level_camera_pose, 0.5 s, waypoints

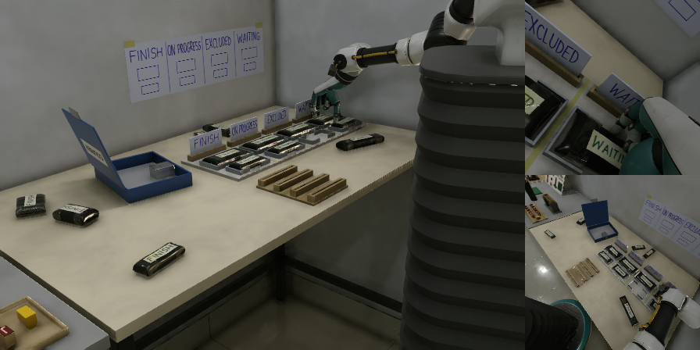R 183 449 1623, 0 100 0, -75 1 66, 41, tips 14 8 124, 15 85 126, 6 44 74, -10 40 65, -21 39 60. Base. Camera 476, -1 37 93, 100 3 0
R546612656500600500425501566041t500500500i500500500m500500500r500500500l500500500 B500500500

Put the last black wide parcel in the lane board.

R545602652500600500425501566041r500500501
